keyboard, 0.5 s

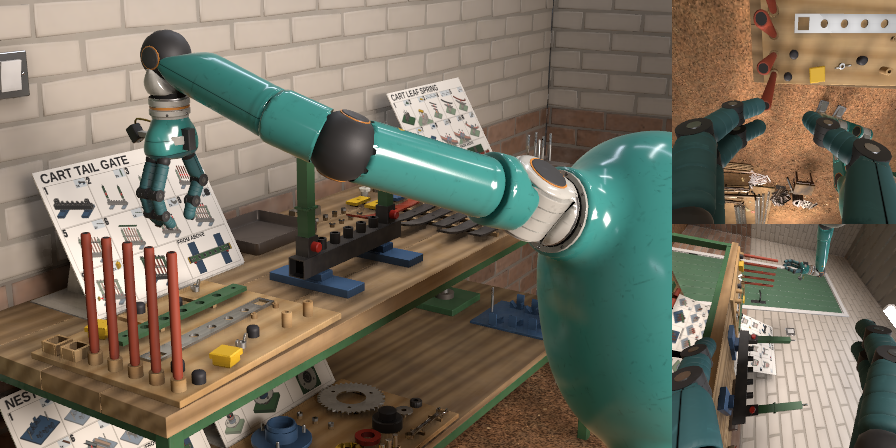R 452 562 1836, -88 -21 -43, 27 -96 -8, 126, tips 0 -75 146, 12 74 147, -12 74 147. L -240 385 1398, 1 100 1, 58 -1 81, 34, tips 0 26 146, 12 -25 146, -12 -25 147. Base. Camera 1523, 0 28 96, 100 1 0

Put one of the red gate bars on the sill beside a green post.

L> a10 f23 s17 x1
